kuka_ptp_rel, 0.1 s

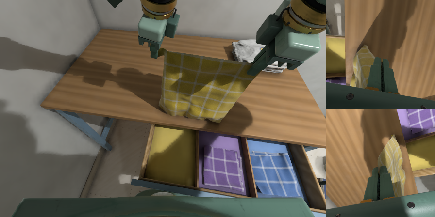R joints 111 55 -74 127 143 -128 45, 427 -220 1057, 22 0 -98, -94 28 -21, 2. L joints 123 12 -95 93 133 -112 10, 511 23 1045, 24 11 -96, 94 -29 20, 2. Torso joints 253. Base. Head 0 57. Camera 173 0 1274, 54 0 -84, 0 -100 0

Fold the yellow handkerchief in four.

R: PTP_REL {A1 -1.44, A2 0.06, A3 0.22, A4 -0.61, A5 -1.59, A6 0.36, A7 -1.17}
R: GRIP(0.0)
L: PTP_REL {A1 -0.95, A2 -0.61, A3 -0.15, A4 -1.27, A5 -0.93, A6 0.11, A7 -0.76}
L: GRIP(0.0)
